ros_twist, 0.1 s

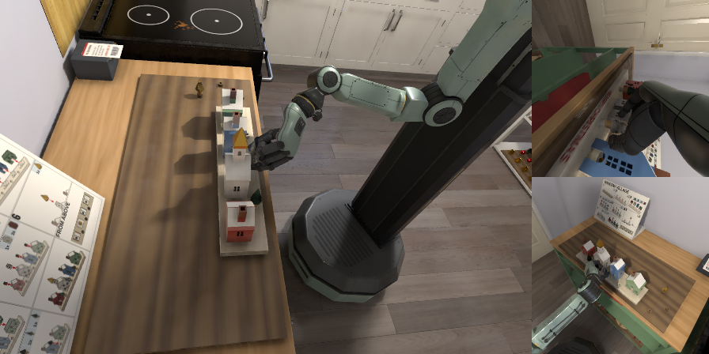R 585 -124 81, 71 -34 -61, 40 92 -4, 26, tips 19 25 148, 20 87 150, 8 53 89, -13 48 79. Base. Camera 915 322 695, -41 -47 -78, -86 49 15

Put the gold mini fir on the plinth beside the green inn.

twist: {linear: {x: -0.051, y: 0.017, z: 0.022}, angular: {x: 0.00, y: 0.00, z: 0.00}}
gripper: {position: 0.026}
thumb: {thumb_x: 0.000, thumb_y: 0.000, thumb_z: 0.000}
index: {index_x: 0.000, index_y: 0.000, index_z: 0.000}
middle: {middle_x: -0.003, middle_y: 0.003, middle_z: 0.010}
ring: {ring_x: 0.000, ring_y: 0.000, ring_z: 0.000}
cmd_vel: {linear: {x: 0.000, y: 0.000}, angular: {z: 0.00}}
